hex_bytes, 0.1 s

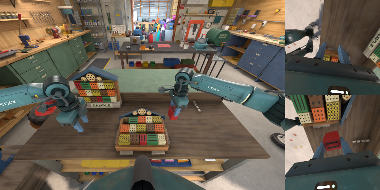R 172 414 366, 0 100 0, -14 0 99, 47. L -271 396 263, 0 100 0, 0 0 100, 39. Base. Head 0 40. Camera 586, 0 64 77, 100 0 0

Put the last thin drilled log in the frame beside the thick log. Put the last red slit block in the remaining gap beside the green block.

92A8328097FF80A824A81800800800800800800A54800800800800800
